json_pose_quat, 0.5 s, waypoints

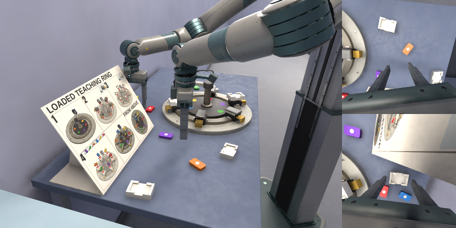R 715 -192 55, 0 0 -100, 92 -38 0, 90. L 556 152 111, -1 0 -100, 23 97 0, 64. Base. Camera 730 850 546, -16 -87 -46, -98 17 1
{"right": {"position": [0.715, -0.192, 0.055], "rotation": [0.000, -0.831, -0.557, 0.000], "gripper": 0.090}, "left": {"position": [0.556, 0.152, 0.111], "rotation": [0.005, -0.118, -0.993, 0.001], "gripper": 0.064}, "base": [0.000, 0.000, 0.000]}

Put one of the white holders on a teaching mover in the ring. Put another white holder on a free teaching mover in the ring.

{"right": {"rotation": [-0.001, -0.830, -0.557, -0.001]}, "left": {"position": [0.696, 0.290, 0.097], "rotation": [0.000, -0.174, -0.985, 0.000]}}
